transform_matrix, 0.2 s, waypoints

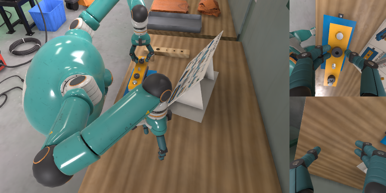R 285 -464 213, 0 -1 -100, -11 99 -1, 86, tips 0 -52 145, 12 51 147, -12 51 147. L 352 40 179, 2 0 -100, 96 -28 2, 34, tips 0 25 145, 12 -25 147, -12 -25 147. Base. Camera 178 -807 784, 15 69 -71, 97 -23 -1
right matrix: -0.994 -0.112 0.001 0.285 -0.112 0.994 -0.012 -0.464 0.000 -0.012 -1.000 0.213; gripper: 0.086; thumb: 0.000 -0.052 0.145; index: 0.012 0.051 0.147; middle: -0.012 0.051 0.147
left matrix: 0.282 0.959 0.020 0.352 0.959 -0.282 -0.002 0.040 0.004 0.020 -1.000 0.179; gripper: 0.034; thumb: 0.000 0.025 0.145; index: 0.012 -0.025 0.147; middle: -0.012 -0.025 0.147
base: 0.000 0.000 0.000

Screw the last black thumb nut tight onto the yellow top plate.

right gripper: 0.087
left matrix: -0.206 0.978 0.020 0.352 0.979 0.206 0.009 0.041 0.004 0.021 -1.000 0.180; thumb: 0.000 0.026 0.145
